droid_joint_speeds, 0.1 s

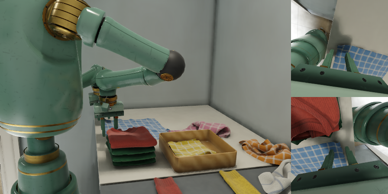R joints 70 30 -116 129 73 -92 69, 237 -102 837, 3 2 -100, -93 38 -2, 36. L joints 3 3 -34 119 52 -144 -22, 315 98 835, 12 5 -99, 93 -36 9, 36. Torso joints 380. Base. Camera -233 -977 1222, 58 78 -24, 81 -59 1

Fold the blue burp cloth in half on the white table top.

[-0.18, 0.09, -0.02, -0.18, -0.27, 0.25, -0.25, 0.67, 0.09, -0.10, 0.03, -0.35, 0.03, -0.02, 0.00, 0.67, 0.000, 0.000, 0.000, 0.00]
